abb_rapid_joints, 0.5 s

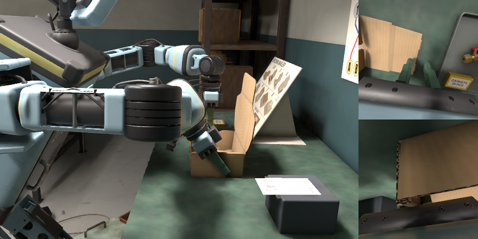R joints 125 26 -102 114 -127 81 -84, 550 -76 885, 60 -2 -80, 3 100 0, 9. L joints 135 49 -105 96 100 -84 43, 542 284 909, -1 -3 -100, 3 100 -3, 28. Torso joints 360. Base. Camera 422 -941 1253, 1 97 -26, 100 0 1
T_ROB_R: MoveAbsJ [125.2,25.9,-102.4,113.7,-127.3,80.6,-84.0], vmax, fine, tool0;
T_ROB_R: g_MoveTo 9.4;
T_ROB_L: MoveAbsJ [134.5,49.2,-105.5,95.6,100.3,-83.7,42.8], vmax, fine, tool0;
T_ROB_L: g_MoveTo 27.7;
Set_torso [359.8];
Set_base [0.0,0.0,0.0];

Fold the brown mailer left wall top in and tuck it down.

T_ROB_R: MoveAbsJ [124.2,25.6,-103.6,113.6,-130.3,80.0,-82.8], vmax, fine, tool0;
T_ROB_R: g_MoveTo 6.9;
T_ROB_L: MoveAbsJ [131.7,52.0,-106.0,94.0,98.0,-81.8,38.3], vmax, fine, tool0;
Set_base [0.1,0.1,0.0];
